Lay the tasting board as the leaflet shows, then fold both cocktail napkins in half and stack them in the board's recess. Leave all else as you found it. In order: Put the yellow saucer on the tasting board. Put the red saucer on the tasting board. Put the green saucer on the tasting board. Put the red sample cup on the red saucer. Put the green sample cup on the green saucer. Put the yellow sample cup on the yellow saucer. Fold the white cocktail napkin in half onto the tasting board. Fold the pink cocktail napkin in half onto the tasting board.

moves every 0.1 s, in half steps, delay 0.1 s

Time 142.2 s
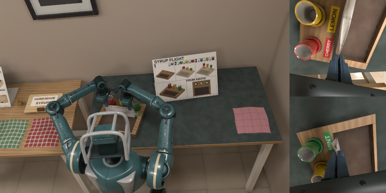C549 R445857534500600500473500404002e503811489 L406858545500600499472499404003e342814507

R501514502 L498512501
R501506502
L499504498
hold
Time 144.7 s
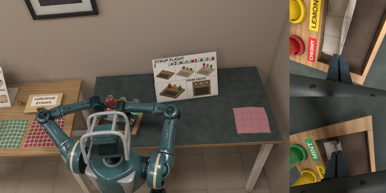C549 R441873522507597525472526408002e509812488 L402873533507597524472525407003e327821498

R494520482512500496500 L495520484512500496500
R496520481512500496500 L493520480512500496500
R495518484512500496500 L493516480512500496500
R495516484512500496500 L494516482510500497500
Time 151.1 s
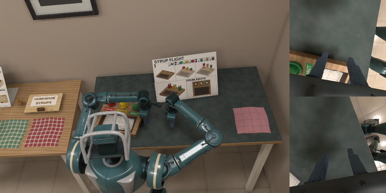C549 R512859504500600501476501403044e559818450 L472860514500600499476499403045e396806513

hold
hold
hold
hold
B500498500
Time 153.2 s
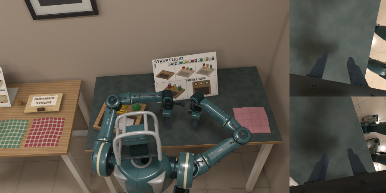C549 R546859505500600501480501402044e594819451 L506860512500600499480499402045e429807508

B506459507
L500500500 B506459507
B506459507
B505459507
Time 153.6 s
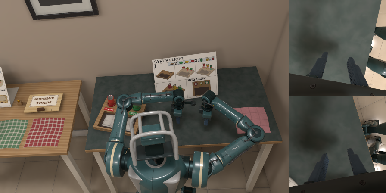C549 R562859506500600501482501402044e610819452 L521860512500600499482499402045e445807506

B505459507
B505460507
B505460506
B505461506
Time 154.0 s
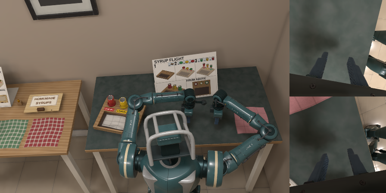C549 R577859506500600501484501401044e626819454 L536860512500600499484499401045e460807505

B505463506
B505465506
B504467506
B504469506
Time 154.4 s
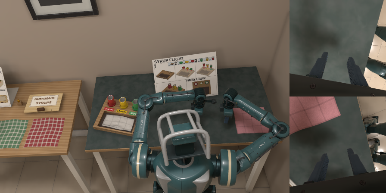C549 R590859508500600501485501401044e641819456 L550860513500600499485499401045e474807504

B504471505
B504473504
B503476504
B502479504
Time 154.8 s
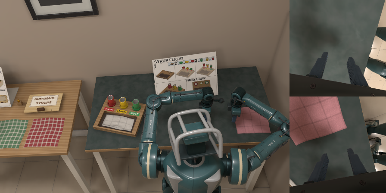C549 R601859509500600501487501401044e653819458 L561860513500600499487499401045e485807503

B502482503
B502485502
B502488502
B501491502
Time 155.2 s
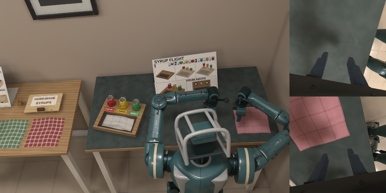C549 R608859509500600501488501401044e661819459 L567860514500600499488499401045e492807503

B501494501
hold
hold
B500499500
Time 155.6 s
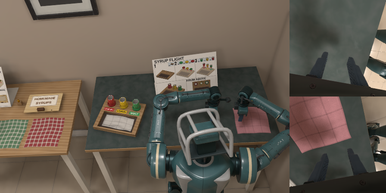C549 R609859510500600501488501401044e663819460 L569860514500600499488499401045e494807503

B500498501
B500496501
B501495501
B501495501
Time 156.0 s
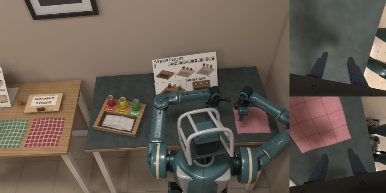C549 R610859510500600501488501401044e664819460 L570860514500600499488499401045e495807503

B501494501
B500493501
B501492501
B501492501
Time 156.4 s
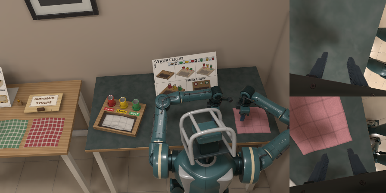C549 R613859510500600501488501401044e666819460 L572860514500600499488499401045e497807503

B501491501
B501491502
B501490502
B502490502
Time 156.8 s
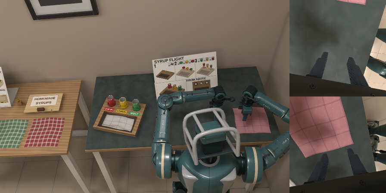C549 R616859510500600501489501401044e670819461 L575860514500600499489499401045e501807503

B502489502
B501489502
B501489502
B501489502
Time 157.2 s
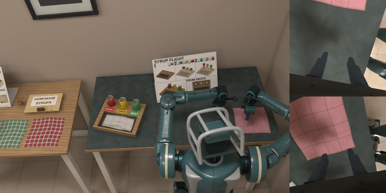C549 R620859511500600501489501401044e674819462 L579860514500600499489499401045e504807503

B502489502
B502489502
B501489501
B501489501
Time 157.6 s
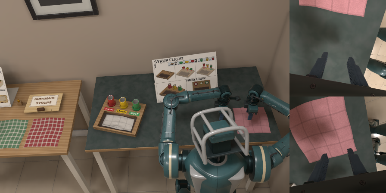C549 R624859512500600501490501401044e678819463 L583860515500600499490499401045e509807503

B501489502
B502490502
B501491502
B501491501
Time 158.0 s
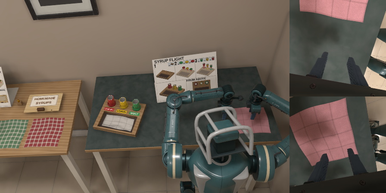C549 R628859512500600501490501400044e682819463 L587860515500600499490499400045e513807502

B501492501
B501492501
B501493501
B501494501
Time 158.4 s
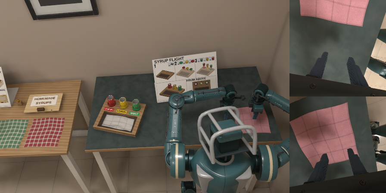C549 R631859512500600501491501400044e686819464 L590860515500600499491499400045e516807502

B501495501
B500496501
B500497501
hold
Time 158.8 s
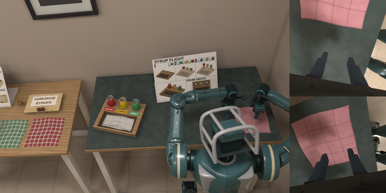C549 R633859513500600501491501400044e688819464 L592860515500600499491499400045e518807502

B500499500
hold
hold
hold
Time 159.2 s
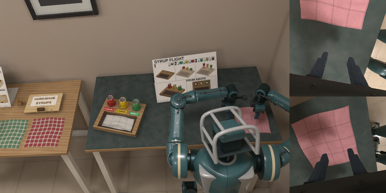C549 R633859512500600501491501400044e688819464 L592860515500600499491499400045e518807502

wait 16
R498500501
R498500504 L497500502 B500500498
R495500506500498500500 L495500504500498500500 B499501495
R491500509500496500500 L492500506500496500500 B498501493
R488500511500496500500 L487500507500496500500 B498502490
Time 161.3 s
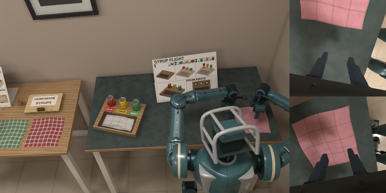C549 R633859513500600500491500400044e688818464 L592860516500600499491499400045e518807503

R487500517500496500500 L486500508500494500500 B498502488
R484500519500494500500 L484500509500494500500 B498503486
R482500520500492500500 L481500511500494500500 B497503484
R481500521500492500500 L479500512500494500500 B496503482
